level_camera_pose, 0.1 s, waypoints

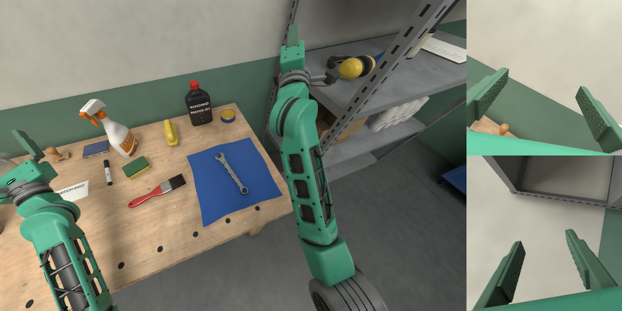R 160 168 474, 16 -22 96, 39 91 14, 60. L -608 322 242, -66 -37 65, 74 -21 64, 104. Base. Camera 601, 0 82 57, 100 0 0
R540542369516478596539591514060 L348580311434463565574479564104 B500500500

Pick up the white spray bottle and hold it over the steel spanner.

R537539368509473596543588521060 L358578318451460578587488548104
